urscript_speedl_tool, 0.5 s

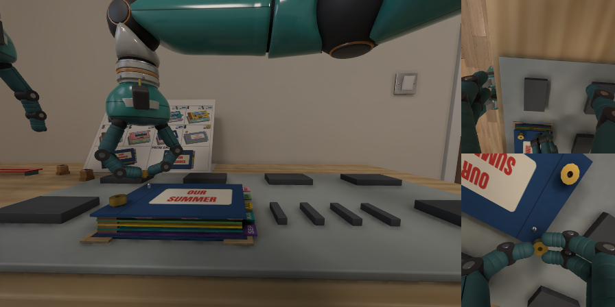R -145 67 273, 0 100 0, -85 0 -52, 7, tips 0 -13 129, 12 12 130, -12 11 130. L -354 -25 236, 0 100 0, 1 0 100, 124, tips 0 71 146, 12 -70 147, -12 -70 146. Base. Head 1 6. Camera 119, 0 10 99, 100 0 0

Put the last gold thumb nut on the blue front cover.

speedl(in_tool([0.019, -0.009, 0.007, 0.00, 0.00, 0.00]), a=5) # right
rq_move(255) # right
set_thumb([0.000, 0.000, 0.000]) # right
set_index([0.000, 0.000, 0.000]) # right
set_middle([0.000, 0.000, 0.000]) # right
speedl(in_tool([0.000, 0.000, 0.000, 0.00, 0.00, 0.00]), a=5) # left
rq_move(5) # left
set_thumb([0.000, 0.000, 0.000]) # left
set_index([0.000, 0.000, 0.000]) # left
set_middle([0.000, 0.000, 0.000]) # left
set_base([0.000, 0.000, 0.000])
set_head([0.00, 0.00])
